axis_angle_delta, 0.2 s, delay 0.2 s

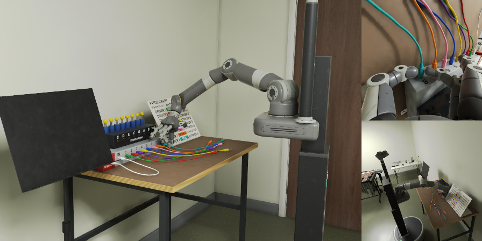R 722 -119 38, 9 57 -81, 12 81 58, 14, tips 0 -21 157, 30 96 176, 0 17 159, -30 96 176. Base. Camera -202 1986 545, 36 -92 -16, -93 -37 1

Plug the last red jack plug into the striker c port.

position: -3.1 -1.8 5.4; rotation: 0.13 -0.07 -0.99 4.6; gripper: 2.4; thumb: 0.0 -0.4 0.0; index: 0.0 2.6 -1.7; middle: 0.0 0.6 0.1; ring: 0.0 2.5 -1.6
base: 0.0 0.0 0.0
